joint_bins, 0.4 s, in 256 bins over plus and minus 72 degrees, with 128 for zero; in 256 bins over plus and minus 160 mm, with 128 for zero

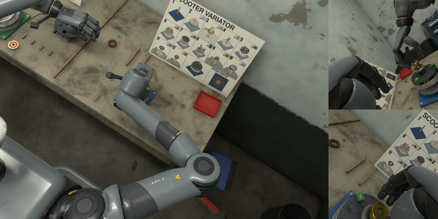R joints 76 59 -88 119 43 -62 84, 574 -59 138, 0 1 -100, 99 14 0, 45, tips 16 16 124, 26 77 125, 6 77 125, -13 40 67. L joints 37 69 -33 93 136 -53 -68, 599 190 185, 16 -51 -84, -25 81 -54, 31, tips 17 -23 123, 26 -70 124, 6 -71 125, -15 -71 121. Torso joints 669. Base. Camera 103 -277 1106, 41 7 -91, 52 -84 17

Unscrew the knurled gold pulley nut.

130 108 132 118 137 82 180 119 128 128 128 128 128 128 128 128 128 128 128 128 128 128 128 128 128 128 128 82 128 128 128 128 128 128 128 128 128 128 128 128 128 128 128 128
